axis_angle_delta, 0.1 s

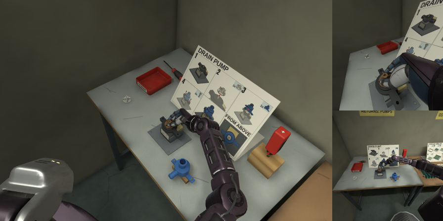R 595 119 105, -32 67 -67, 90 43 0, 9, tips 13 24 104, 13 53 105, 5 37 62, -8 34 56, -18 33 50. Base. Camera 82 -195 891, 54 35 -77, 55 -84 0

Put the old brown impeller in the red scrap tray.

gripper: 0.3; thumb: -0.1 0.4 0.0; index: 0.0 -0.5 0.0; middle: 0.0 0.0 0.0; ring: 0.0 0.0 -0.1; little: 0.0 0.1 0.0
base: 0.0 0.0 0.0
